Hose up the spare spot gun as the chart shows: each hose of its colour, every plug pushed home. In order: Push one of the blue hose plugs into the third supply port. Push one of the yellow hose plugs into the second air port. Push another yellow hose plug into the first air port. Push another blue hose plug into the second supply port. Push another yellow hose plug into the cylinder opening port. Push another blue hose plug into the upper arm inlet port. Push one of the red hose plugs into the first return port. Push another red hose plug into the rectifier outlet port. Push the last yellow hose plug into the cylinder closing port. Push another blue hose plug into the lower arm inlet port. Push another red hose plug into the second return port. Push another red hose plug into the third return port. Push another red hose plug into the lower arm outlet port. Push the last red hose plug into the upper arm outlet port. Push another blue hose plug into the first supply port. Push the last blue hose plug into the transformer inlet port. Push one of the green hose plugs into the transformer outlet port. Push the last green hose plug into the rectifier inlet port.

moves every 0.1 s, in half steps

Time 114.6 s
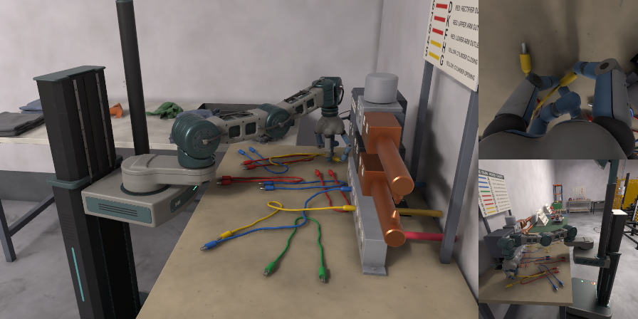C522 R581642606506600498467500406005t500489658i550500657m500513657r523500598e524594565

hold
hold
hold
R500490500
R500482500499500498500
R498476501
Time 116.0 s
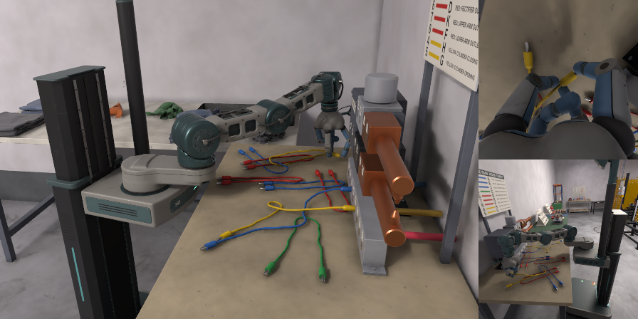C522 R581638606506600498467500406005t500489658i550500657m500513657r523500598e523591565

hold
hold
hold
R502494499
R500488500
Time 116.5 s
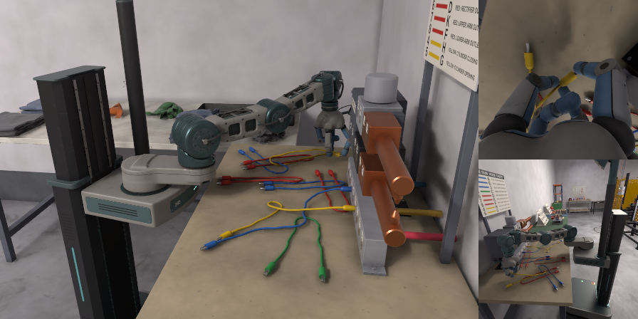C522 R581637606506600498467500406005t500489658i550500657m500513657r523500598e523590565

R500480500
R499476498
R499480498
R500486500
R500492500
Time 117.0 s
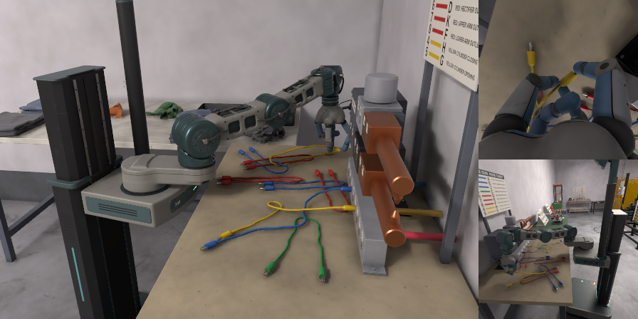C522 R581632606506600498467500406005t500489658i550500657m500513657r523500598e523586565

hold
hold
hold
R495500504506498504500
R489500505514496507500
R484500503518494509500
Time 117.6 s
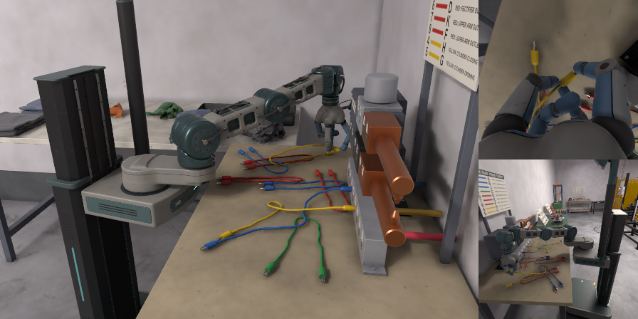C522 R580632607504600502468503405005t500489658i550500657m500513657r523500598e522579563

R481502502520492510500
R475502503521492512500e490420478
R467500491520494510500e486436471
R463498482519496507500e480446461
R460498477518498505500e474452455
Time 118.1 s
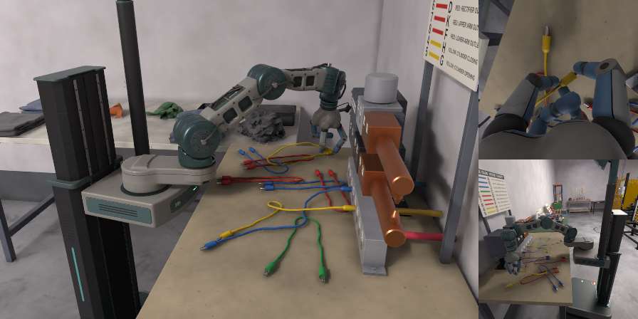C522 R573633606495598519473517405005t500489658i550500657m500513657r523500598e518560556

R466500478513498500500e468454460
R476504482507498490500e460462466
R488504488501500479500
R498506490497502470500
R505506491495504465500
